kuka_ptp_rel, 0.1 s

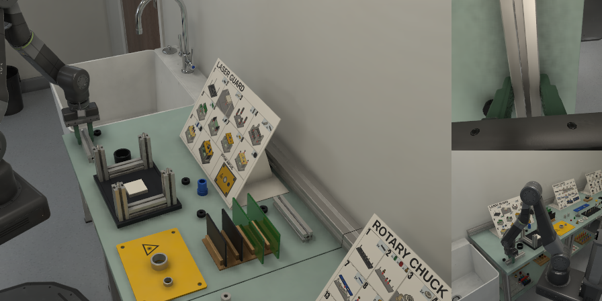R joints -14 32 115 0 33 126, 406 19 897, 0 0 -100, -93 38 0, 30. Torso joints 477. Base. Camera -377 -1413 1923, 59 58 -57, 70 -72 -1

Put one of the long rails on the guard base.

PTP_REL {A1 -0.17, A2 -1.95, A3 -0.47, A4 0.00, A5 2.43, A6 0.17}
GRIP(0.0)
